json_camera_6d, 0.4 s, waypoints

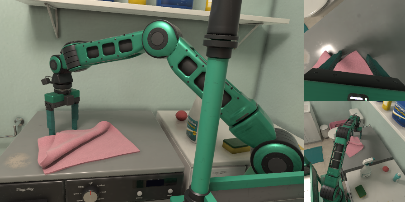R -359 122 922, -9 95 29, 50 -21 84, 100. Camera 1266, 7 -96 -28
{"arm": {"position": [-0.359, 0.122, 0.922], "rotation": [-0.862, -0.222, 0.455, 0.499, -0.213, 0.840], "gripper": 0.100}}

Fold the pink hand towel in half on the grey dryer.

{"arm": {"position": [-0.360, 0.125, 0.923], "rotation": [-0.862, -0.219, 0.456, 0.499, -0.213, 0.840], "gripper": 0.088}}
